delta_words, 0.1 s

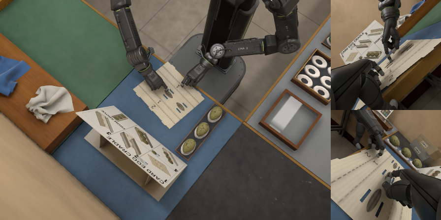R -29 1412 583, 1 100 -1, 73 -2 -69, 0, tips 28 66 79, 24 94 102, 5 34 54, -8 32 49, -18 31 46. L 108 1421 598, -31 90 -31, 64 44 63, 39, tips 12 -4 97, 13 -75 97, 5 -36 63, -9 -34 55, -18 -33 50. Base. Camera 1419, 1 95 31, 100 -1 0

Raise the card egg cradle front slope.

R right 8 down 3 away 11 tipaway 1t500500500i503494502m500499500r500500500l500500500 L right 0 close 1t500500500i499500500m500500500r500500500l500500500 B500500500
